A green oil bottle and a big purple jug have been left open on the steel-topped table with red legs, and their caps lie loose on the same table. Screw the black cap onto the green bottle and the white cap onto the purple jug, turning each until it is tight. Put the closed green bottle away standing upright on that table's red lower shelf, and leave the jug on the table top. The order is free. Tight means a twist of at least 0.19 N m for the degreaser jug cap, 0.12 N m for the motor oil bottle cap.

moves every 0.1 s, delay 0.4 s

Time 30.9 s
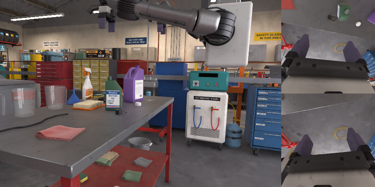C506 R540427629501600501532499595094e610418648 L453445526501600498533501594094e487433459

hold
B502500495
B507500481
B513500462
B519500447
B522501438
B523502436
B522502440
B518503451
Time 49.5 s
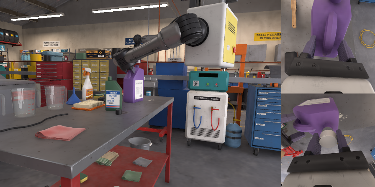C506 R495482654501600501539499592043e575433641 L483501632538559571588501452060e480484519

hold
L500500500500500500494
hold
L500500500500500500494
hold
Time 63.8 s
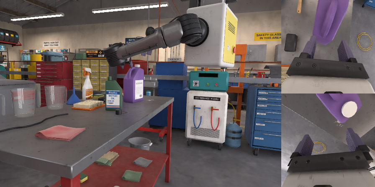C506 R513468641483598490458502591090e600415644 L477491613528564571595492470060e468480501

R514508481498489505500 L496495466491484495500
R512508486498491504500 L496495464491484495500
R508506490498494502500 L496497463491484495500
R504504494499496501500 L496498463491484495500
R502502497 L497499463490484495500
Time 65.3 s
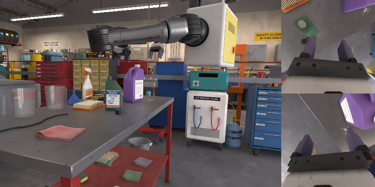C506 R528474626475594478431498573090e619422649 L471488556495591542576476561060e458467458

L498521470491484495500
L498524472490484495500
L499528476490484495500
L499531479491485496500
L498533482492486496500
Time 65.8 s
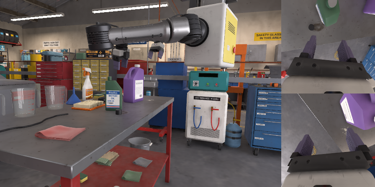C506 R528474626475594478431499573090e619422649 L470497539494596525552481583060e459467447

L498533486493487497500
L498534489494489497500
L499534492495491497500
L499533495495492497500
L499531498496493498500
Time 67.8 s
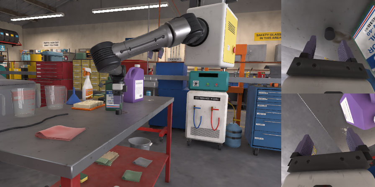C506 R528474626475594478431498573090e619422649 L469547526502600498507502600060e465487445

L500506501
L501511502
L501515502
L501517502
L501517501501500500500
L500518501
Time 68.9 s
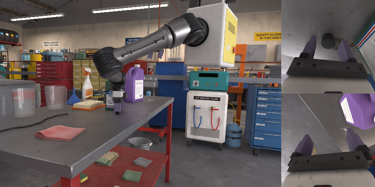C506 R528474625475594478431499573090e619422649 L469558527502600499507501600060e467492447

L500500501500500500496
hold
L500500500
L499500500500500500496
hold
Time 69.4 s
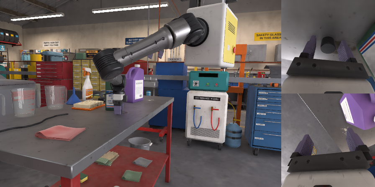C506 R528474626475594478431498573090e619422649 L469561527502600499507501600060e467494447

L500500500500500500496
hold
L500500500500500500496
L500500500
L500500500500500500496
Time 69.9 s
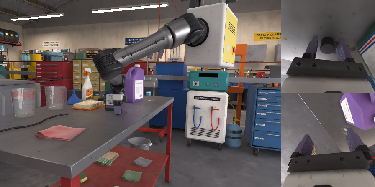C506 R528474626475594478431498573090e619422649 L469561527502600499507501600048e467494447

hold
L500500500500500500496
hold
L500500500500500500496
hold
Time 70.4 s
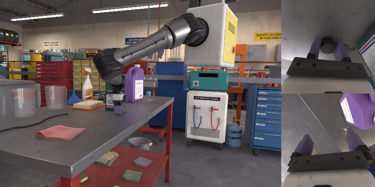C506 R528474626475594478431498573090e619422649 L469561527502600499507501600040e467494447

L500500500500500500496
hold
L500500500500500500496
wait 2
L500498500
L500495500
L500491499e497493499
L500488498
L500483498
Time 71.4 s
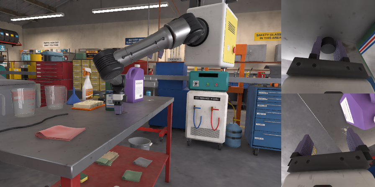C506 R528474626475594478431498573090e619422649 L469561527502600499507501600034e467494447

L501479498
L501474499
L501471499
L500468500500498500500
L499466500500497500500
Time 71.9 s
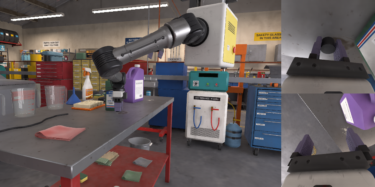C506 R528474626475594478431498573090e619422649 L469556527502600499507501600034e466491446

L498466500500494500500
L498466500500491500500e495484499
L498466501500488500500
L498465503500485500500
L498464505499482499500
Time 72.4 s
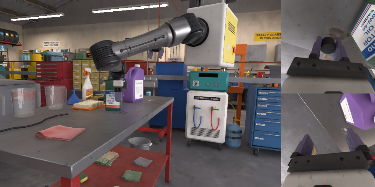C506 R528474626475594478431498573090e619422649 L469540526502600499505501600034e464485444

L497464506500481499500
L494466507500481500500
L492467509500481500500
L490469513500480500500
L489472516500480500500
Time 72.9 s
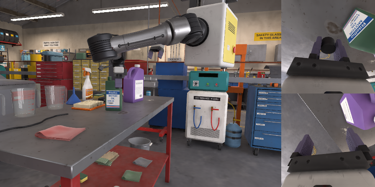C506 R528474625475594478431499573090e619422649 L468521527502600499481501598034e462477445

L488475519500480500500
L487478522500481500500e495488525
L486483527500481500500
L485489529500481500500
L485497529500481500500
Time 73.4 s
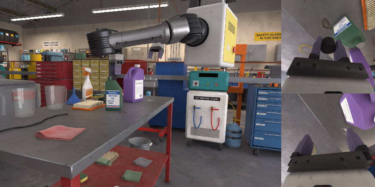C506 R528474626475594478431498573090e619422649 L463504532502600500447501585034e459472451

L486503526500481501500
L489508521500481501500
L492511517500483501500
L495513512500487500500
L497512508500490500500
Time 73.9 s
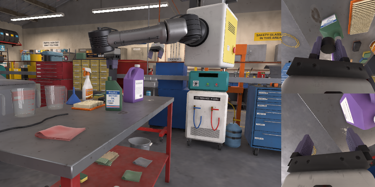C506 R528474626475594478431498573090e619422649 L456497546503600501421502561034e457468466

L498509503500493500500
L499506501500495500500
L500503500
hold
hold
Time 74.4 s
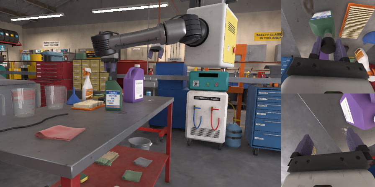C506 R528474626475594478431498573090e619422649 L452502554502600501407502537034e458471474

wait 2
R498501497499499501500
R494504493497498503500
R489507487496496505500e493502501
R486509481494495506500e489503501
R482510475492493508500e487507502
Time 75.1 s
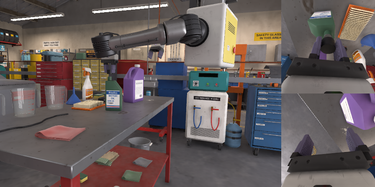C506 R528474626475594478431498573090e619422649 L451504554502600501406502533034e458472474

R479512469491492510500e484512503
R477513464489492512500e481515503
R476514460487493514500e482519504
R475513457486494515500e478522503
R474512455485495516500e478525503
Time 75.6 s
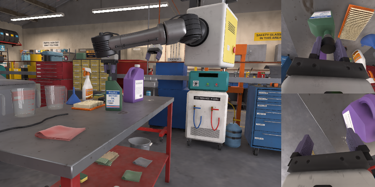C506 R522478618469589467426498567090e614424650 L451504554502600501406502533034e458472474

R474511453484497518500e477528502
R475509453483499519500e477532501
R476508455483502518500e476534499
R477507458484506518500e476539497
R479507462484509517500e480543497
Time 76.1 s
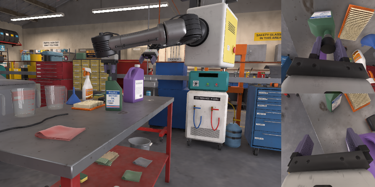C506 R509485596454569444419494558090e603434651 L451504554502600501406502533034e458472474

R481508467484512515500
R484510473486515512500
R486511478488518509500e485547489
R489515484490520506500e488548487
R493520488491521503500e491549485
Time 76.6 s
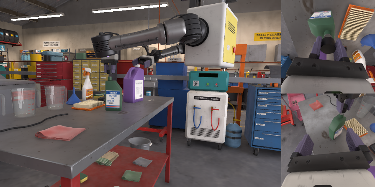C506 R497490573434532432426487566090e591452650 L451504554502600501406502533034e458472474

R496523491493521500500e493547483
R500525493495521496500e495545482
R503527495497520493500e498543481
R507529496499518491500e500540480
R510529496500517490500e501536480
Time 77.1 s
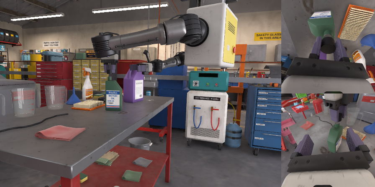C506 R490497562412509454453494588090e583477644 L451504554502600501406502533034e458472474

R512528496500515489500e502533481
R513526496501512488500e503529482
R513523497501510489500e504525484
R513520497501508490500e503520485
R512517497501507491500e503517487
